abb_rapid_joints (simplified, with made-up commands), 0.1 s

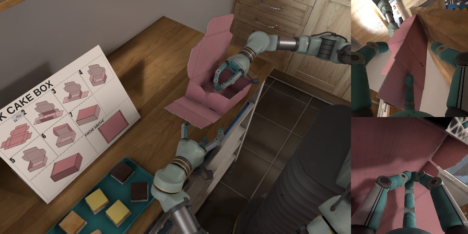R joints 59 41 -61 91 -75 56 107, 557 -55 941, 13 92 -37, 5 37 93, 0, tips 0 -4 146, 3 6 147, -7 4 146. L joints 29 47 -28 97 -69 73 87, 479 150 952, 10 -99 -10, -2 10 -100, 84, tips 0 50 147, 43 -25 147, -43 -25 147. Torso joints 326. Base. Camera 246 633 1686, 37 -50 -78, -80 -61 1
T_ROB_R: MoveAbsJ [58.6,41.3,-61.1,90.8,-75.5,56.0,106.8], v10, fine, tool0;
T_ROB_R: g_MoveTo 0.0;
T_ROB_R: Set_thumb [0.0,-3.6,146.4];
T_ROB_R: Set_index [2.8,5.9,147.0];
T_ROB_R: Set_middle [-7.3,3.8,146.4];
T_ROB_L: MoveAbsJ [29.4,47.1,-27.9,96.9,-69.2,72.9,86.5], v10, fine, tool0;
T_ROB_L: g_MoveTo 84.0;
T_ROB_L: Set_thumb [0.0,50.2,147.0];
T_ROB_L: Set_index [43.3,-24.7,146.6];
T_ROB_L: Set_middle [-43.4,-24.8,146.7];
Set_torso [326.3];
Set_base [0.0,0.0,0.0];

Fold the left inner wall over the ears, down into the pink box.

T_ROB_R: MoveAbsJ [58.5,41.3,-61.1,90.8,-75.5,55.9,106.7], v10, fine, tool0;
T_ROB_R: g_MoveTo 33.4;
T_ROB_R: Set_thumb [0.0,19.8,129.9];
T_ROB_R: Set_index [-25.2,-14.9,120.1];
T_ROB_R: Set_middle [21.7,-12.3,121.8];
T_ROB_L: MoveAbsJ [31.7,45.1,-28.4,97.6,-73.1,69.4,92.4], v150, fine, tool0;
T_ROB_L: g_MoveTo 84.1;
T_ROB_L: Set_thumb [0.0,50.3,147.0];
T_ROB_L: Set_index [43.9,-25.0,146.1];
T_ROB_L: Set_middle [-43.1,-25.2,146.7];
Set_torso [327.1];
Set_base [0.2,0.0,0.0];
